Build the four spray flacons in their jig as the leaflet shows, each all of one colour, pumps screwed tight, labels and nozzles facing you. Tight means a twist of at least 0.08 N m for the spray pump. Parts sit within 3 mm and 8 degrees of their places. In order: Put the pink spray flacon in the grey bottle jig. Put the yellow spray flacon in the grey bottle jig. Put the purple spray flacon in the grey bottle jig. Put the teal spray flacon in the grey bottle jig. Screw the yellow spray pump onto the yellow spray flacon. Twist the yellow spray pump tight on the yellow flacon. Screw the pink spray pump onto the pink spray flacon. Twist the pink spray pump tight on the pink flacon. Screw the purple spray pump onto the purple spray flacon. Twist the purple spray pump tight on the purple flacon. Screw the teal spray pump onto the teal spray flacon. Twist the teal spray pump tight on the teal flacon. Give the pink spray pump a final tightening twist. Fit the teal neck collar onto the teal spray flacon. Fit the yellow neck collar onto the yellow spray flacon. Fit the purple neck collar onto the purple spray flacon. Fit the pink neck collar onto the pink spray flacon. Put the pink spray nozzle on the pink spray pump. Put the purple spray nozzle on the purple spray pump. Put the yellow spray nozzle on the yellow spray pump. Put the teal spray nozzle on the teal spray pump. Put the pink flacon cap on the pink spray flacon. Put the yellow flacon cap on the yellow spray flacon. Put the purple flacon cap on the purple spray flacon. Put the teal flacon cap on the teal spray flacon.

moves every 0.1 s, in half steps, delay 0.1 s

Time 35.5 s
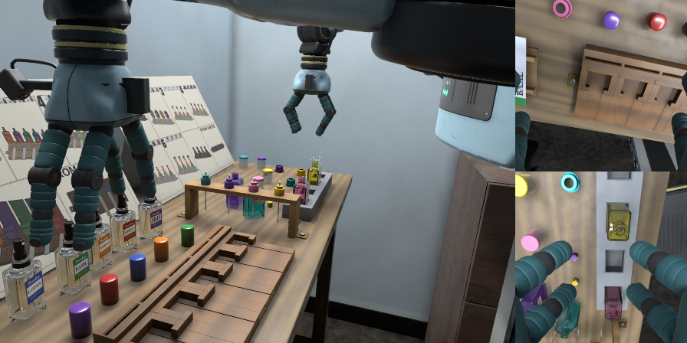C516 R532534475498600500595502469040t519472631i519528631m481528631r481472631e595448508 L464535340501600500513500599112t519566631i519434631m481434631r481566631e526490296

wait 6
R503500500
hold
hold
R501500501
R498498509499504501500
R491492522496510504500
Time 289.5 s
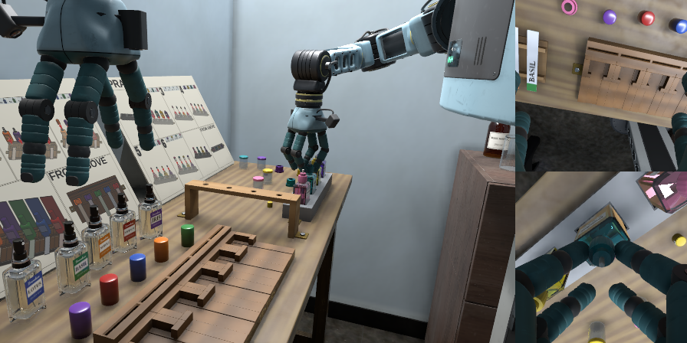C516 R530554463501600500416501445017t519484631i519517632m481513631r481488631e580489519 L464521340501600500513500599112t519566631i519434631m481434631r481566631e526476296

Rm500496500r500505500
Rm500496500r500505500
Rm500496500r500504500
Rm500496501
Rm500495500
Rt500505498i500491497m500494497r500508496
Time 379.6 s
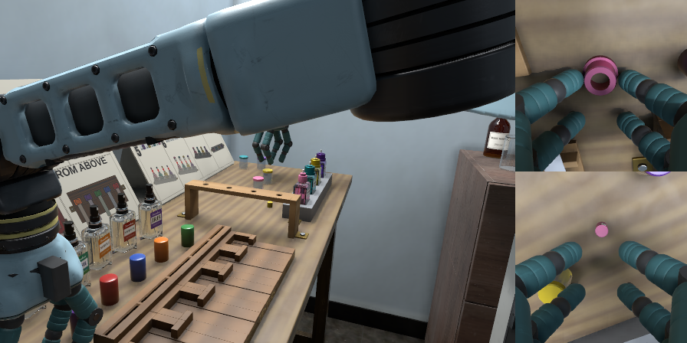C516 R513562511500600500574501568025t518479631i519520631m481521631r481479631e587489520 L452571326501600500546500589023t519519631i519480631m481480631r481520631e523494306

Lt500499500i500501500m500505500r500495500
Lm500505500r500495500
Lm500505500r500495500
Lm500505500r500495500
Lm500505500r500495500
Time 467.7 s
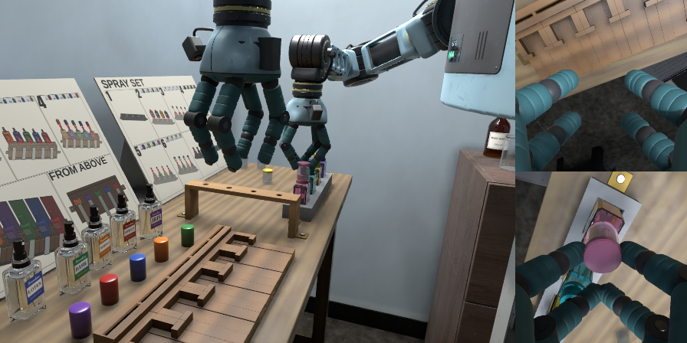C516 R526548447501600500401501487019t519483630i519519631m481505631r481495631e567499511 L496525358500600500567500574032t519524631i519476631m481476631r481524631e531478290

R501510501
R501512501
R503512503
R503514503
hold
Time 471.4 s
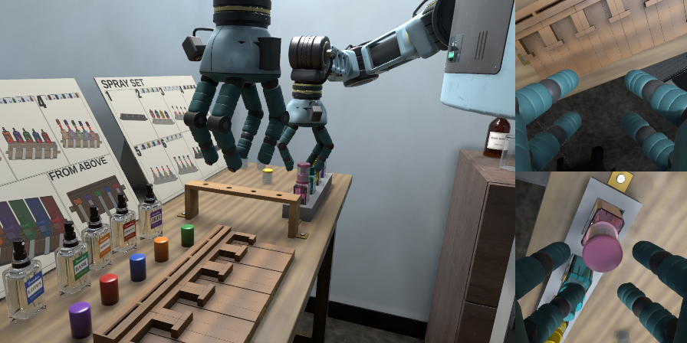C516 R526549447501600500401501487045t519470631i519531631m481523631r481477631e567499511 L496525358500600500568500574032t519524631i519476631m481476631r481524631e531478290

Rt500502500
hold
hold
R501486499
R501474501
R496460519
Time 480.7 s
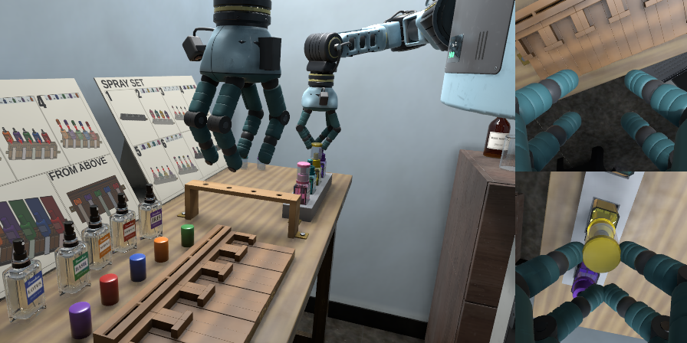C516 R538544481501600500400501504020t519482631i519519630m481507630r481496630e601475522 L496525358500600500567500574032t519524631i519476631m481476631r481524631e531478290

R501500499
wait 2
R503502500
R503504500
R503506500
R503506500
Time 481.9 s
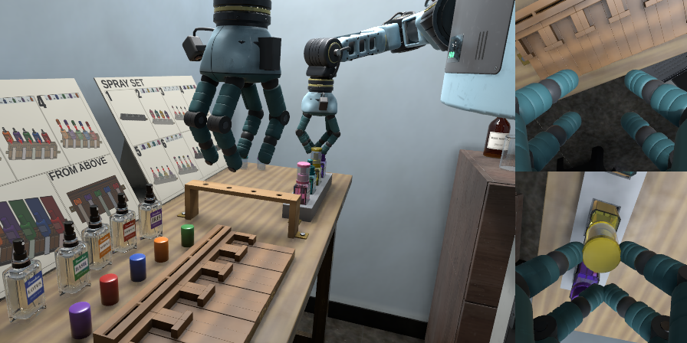C516 R538547481501600500400501504020t519482631i519519630m481507630r481496630e600476522 L496525358500600500567500574032t519524631i519476631m481476631r481524631e531478290

hold
R503502500t500514495i500479491m500482491r500517490
R503506500t500519492i500470485m500475484r500525483
R501508501t500520491i500469484m500474483r500526482
R500508500m500474483
R501508499
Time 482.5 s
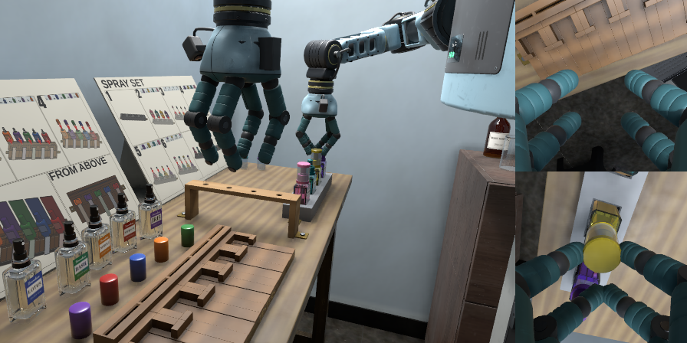C516 R538548481501600500400501504019t519483630i519519630m481507629r481497630e600476522 L496525358500600500567500574032t519524631i519476631m481476631r481524631e531478290

R501508499
R503510500
R501512501
R500512500
R500514500
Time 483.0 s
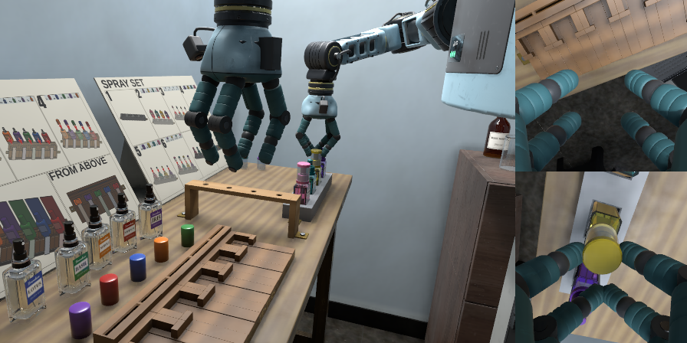C516 R538549481501600500400501504019t519483630i519518630m481507629r481497630e600476522 L496525358500600500568500574032t519524631i519476631m481476631r481524631e531478290

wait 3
R503508500t500518493i500473488m500477486r500523485
R503504500t500517494i500476490m500479488r500521487
R503500500t500515495i500477491m500481489r500520488
R503496500i500478491m500482490r500518489
R503492500t500514495i500479491
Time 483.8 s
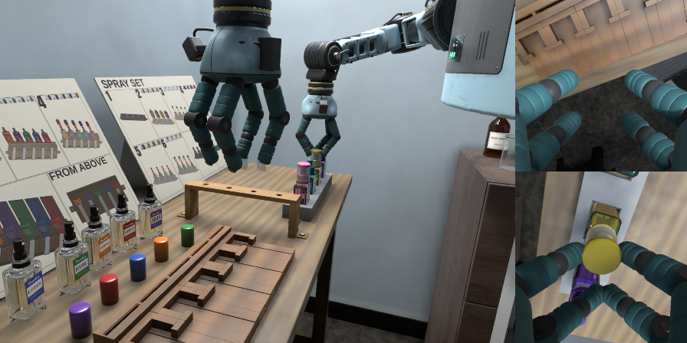C516 R538549480501600499400501504020t518482630i519518630m481507630r481497630e600476522 L496525358500600500568500574032t519524631i519476631m481476631r481524631e531478290

R503490500i500479492m500483491r500517490
R503490500t500513495i500480492
Rm500484491
Rt500513496r500516491
hold
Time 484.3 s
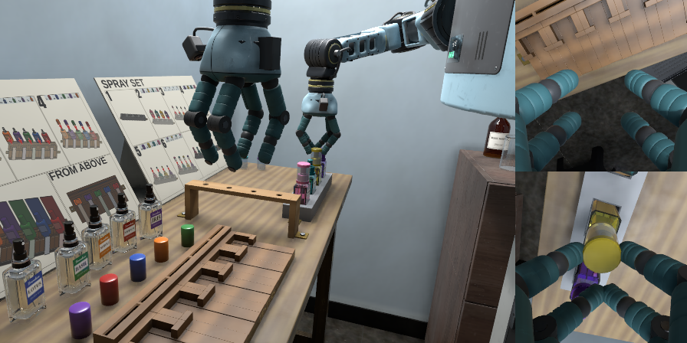C516 R538547481501600500400501504020t518482630i519519631m481507630r481497630e600476522 L496525358500600500567500574032t519524631i519476631m481476631r481524631e531478290

hold
R501502499
R501504499
R501508499
hold
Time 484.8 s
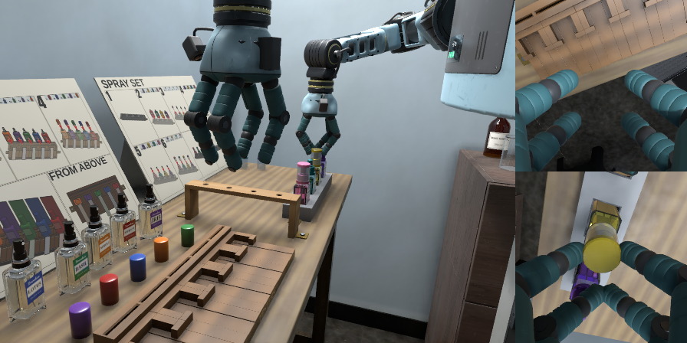C516 R538548481501600500400501504020t518482631i519519631m481507630r481497630e600476522 L496525358500600500567500574032t519524631i519476631m481476631r481524631e531478290

R503504500
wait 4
Rt500506498i500490497m500492496r500508496
Rt500501500i500501500m500499500r500499500
Rt500498500i500502500m500502500r500498500
Rt500496500i500504500m500504500r500496500
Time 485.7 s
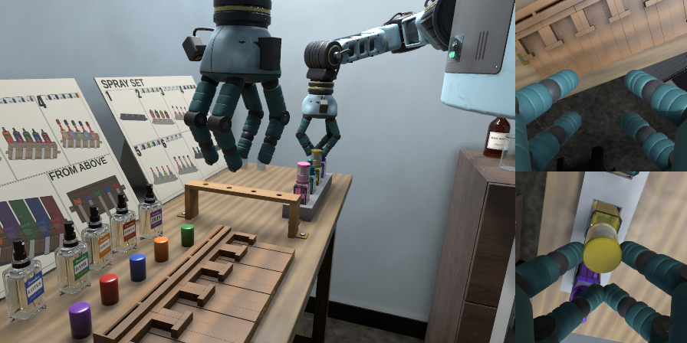C516 R539548481501600500400501504021t518482631i519520631m481508630r481496630e600476522 L496525358500600500567500574032t519524631i519476631m481476631r481524631e531478290

R500502500t500489500i500510500m500516500r500485500
Rt500488500i500511500m500516501r500480501
Rt500495500i500505500m500514501
Ri500499500
Rt500503500r500495500
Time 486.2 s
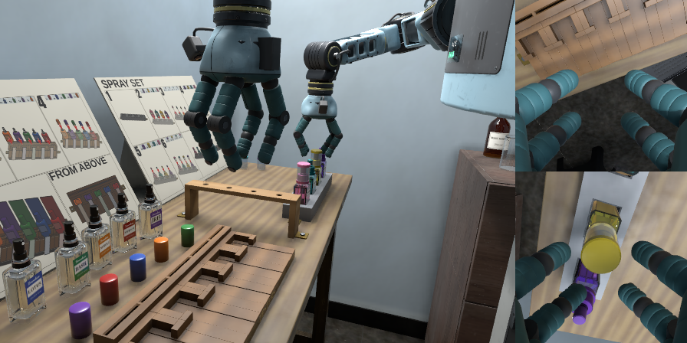C516 R538549481501600500400501504043t518470631i519530631m481523631r481478631e600476522 L496525358500600500568500574032t519524631i519476631m481476631r481524631e531478290

hold
Rt500501500m500501500
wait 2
R501488499
R501474501500502500500
R495460514500506500500
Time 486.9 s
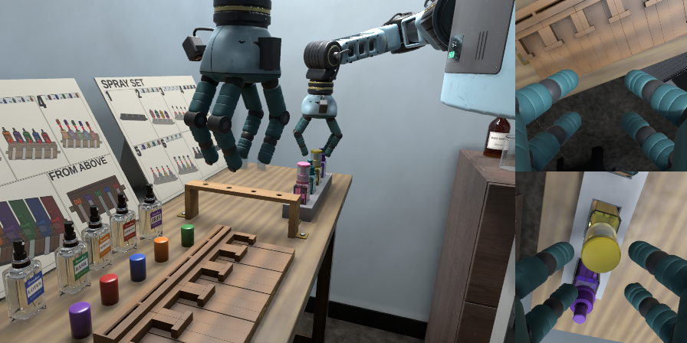C516 R538548481501600500400501504038t518473631i519527631m481527631r481473631e600476522 L496525358500600500567500574032t519524631i519476631m481476631r481524631e531478290

R486454533500512500500
R470464562500524500500
R455478587500532500500
R445492604500538500500
R441500608501540501500
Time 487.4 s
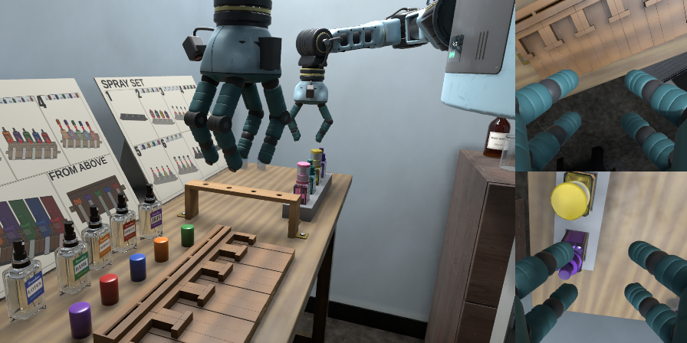C516 R533541491501600499402501518038t518473631i519527631m481527631r481473631e602474522 L496525358500600500567500574032t519524631i519476631m481476631r481524631e531478290

R439502610501542501500
R441502611501544501500
R441502611501542501500
R441502611501542501500
R441502611503542503500
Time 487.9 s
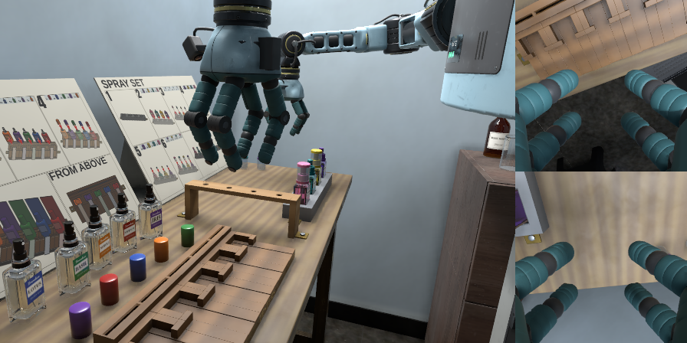C516 R521542514501600498411502546038t518473631i519527631m481527631r481473631e597478522 L496525358500600500567500574032t519524631i519476631m481476631r481524631e531478290

R443506608503542503500e442530492
R455524590504534501500
R467544565504524501500
R483566536504514501500
R492574517
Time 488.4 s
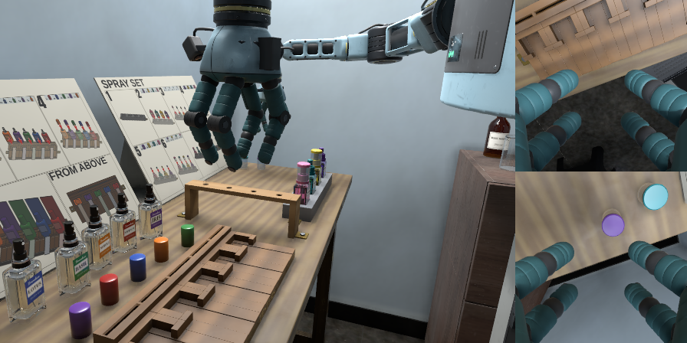C516 R511546534501600498425502566038t518473631i519527631m481527631r481473631e587484521 L496525358500600500568500574032t519524631i519476631m481476631r481524631e531478290

R500570506
R501556499
R501534499501500501500
hold
hold
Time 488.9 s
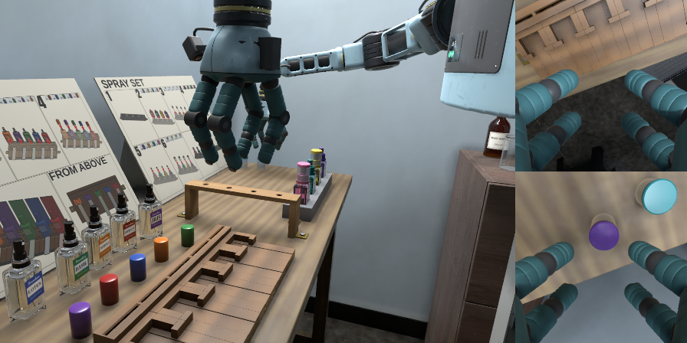C516 R510558535501600499426501568038t518473631i519527631m481527631r481473631e584488520 L496525358500600500567500574032t519524631i519476631m481476631r481524631e531478290

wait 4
R503498497
hold
hold
hold
R501504499
R500510500
R501520501
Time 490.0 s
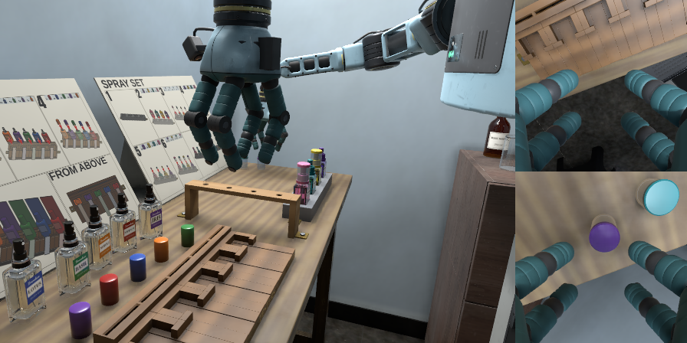C516 R510559535500600500426501568038t518473631i519527631m481527631r481473631e584488520 L496525358500600500567500574032t519524631i519476631m481476631r481524631e531478290

R503526500
R503530500
R501530499
R501526499
R500520497
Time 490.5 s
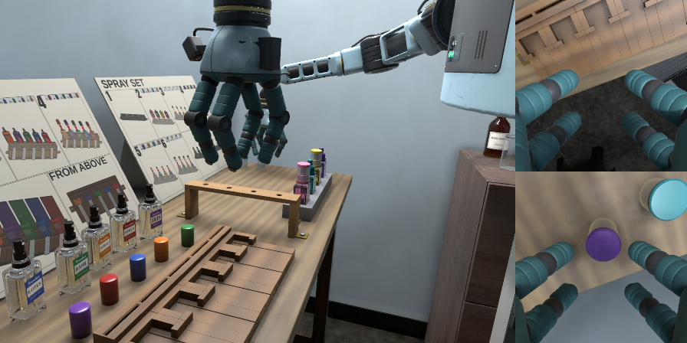C516 R510564535501600499426501568038t518473631i519527631m481527631r481473631e583490519 L496525358500600500567500574032t519524631i519476631m481476631r481524631e531478290

R500512497
hold
hold
hold
Rt500504500i500495500m500495500r500505500
hold
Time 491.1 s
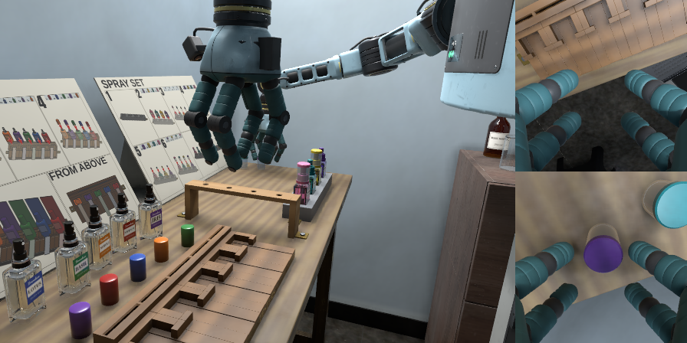C516 R510567535500600499426501568038t518473631i519527631m481527631r481473631e582491518 L496525358500600500567500574032t519524631i519476631m481476631r481524631e531478290

Rt500504500m500495500r500505500
Rt500504500i500495500m500495500r500505500
Rt500504500m500495500r500505500
Rt500504500i500496500m500495500r500505500
Rt500504500i500495500m500495500r500505500
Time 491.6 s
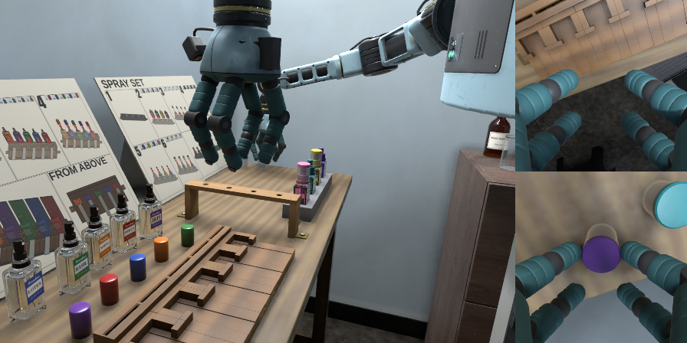C516 R510567535500600500426501568025t518479631i519521631m481520631r481480631e582491518 L496525358500600500567500574032t519524631i519476631m481476631r481524631e531478290

Rt500499500i500501500m500495500r500505500
Rm500495500r500505500
Rm500495500r500505500
Rm500495500r500505500
Ri500499500m500495500r500505500
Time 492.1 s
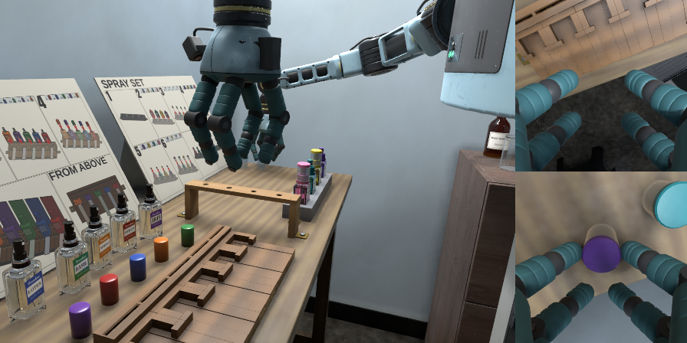C516 R510567535500600500426501568026t518479631i519522631m481513631r481487631e582491518 L496525358500600500567500574032t519524631i519476631m481476631r481524631e531478290

Rm500495500r500505500
Rm500495500r500505500
Rm500496500r500505500
Rt500505499i500492498m500494497r500506497
Rt500505500i500495500m500497500r500503500
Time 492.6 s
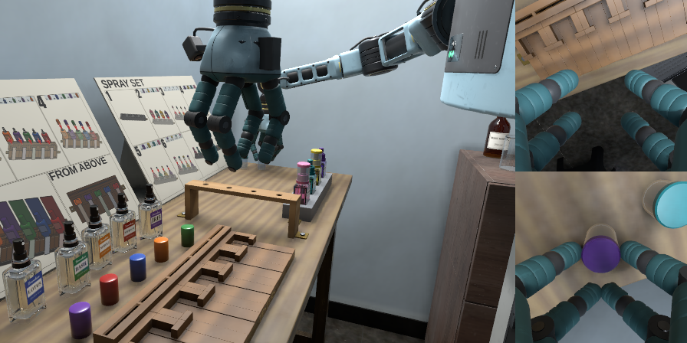C516 R510567535500600500426501568026t518479631i519521631m481507631r481493631e582491518 L496525358500600500567500574032t519524631i519476631m481476631r481524631e531478290

Rt500501500i500499500m500498499r500502499
Rt500504498i500492497m500491496r500509496
Rt500508497i500485494m500484492r500516492
Rt500511496i500481493m500481490r500519490
Ri500483493
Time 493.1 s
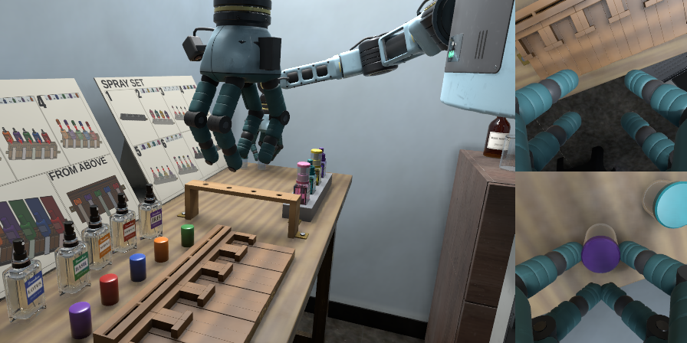C516 R510567535500600500426501568022t518481630i519519631m481506631r481494631e582491518 L496525358500600500567500574032t519524631i519476631m481476631r481524631e531478290

hold
hold
R503492500
R503484500
R504462496
R507442490
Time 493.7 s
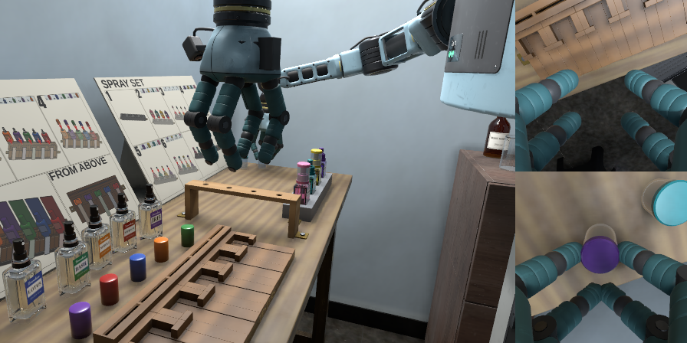C516 R510566535500600500426501568021t518481630i519518630m481505631r481495631e582491519 L496525358500600500567500574032t519524631i519476631m481476631r481524631e531478290

R522426474500496500500
R539422457500492500500
R560428441500488500500
R574436429499484499500
R580442422499482499500
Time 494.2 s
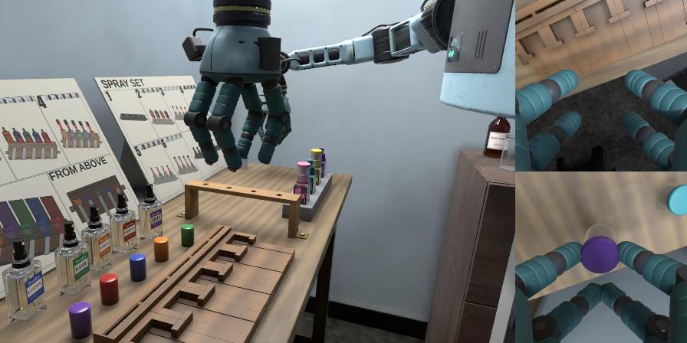C516 R516552528499600500423499564021t518481630i519518630m481505631r481495631e590484521 L496525358501600500567500574032t519524631i519476631m481476631r481524631e531478290

R580446419497482497500
R579450420497484497500e565452497
R576454421497484497500
R573466421499484499500
R571476424499486499500
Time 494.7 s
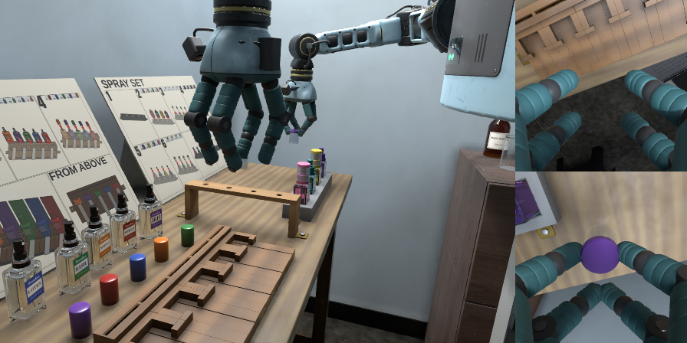C516 R531541512500600500416499555021t518481630i519518630m481505631r481495631e605472522 L496525358500600500568500574032t519524631i519476631m481476631r481524631e531479290

R568490424497488497500
R564498428497490497500
R554504438497490497500
R543504453499492499500e522490493
R527502471
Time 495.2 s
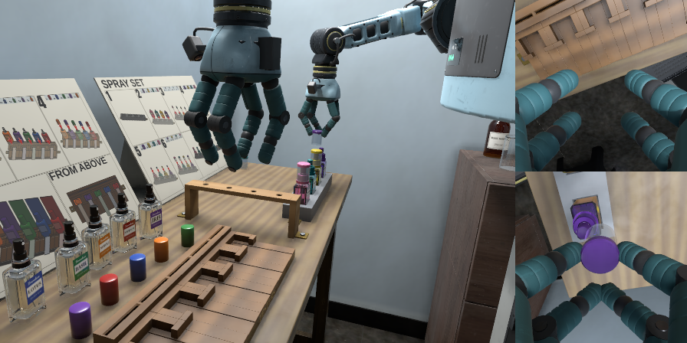C516 R544540498500600500412500548020t518481630i519518630m481505631r481495631e614464519 L496525358500600500567500574032t519524631i519476631m481476631r481524631e531479290

hold
hold
hold
hold
R501502501
R500504506
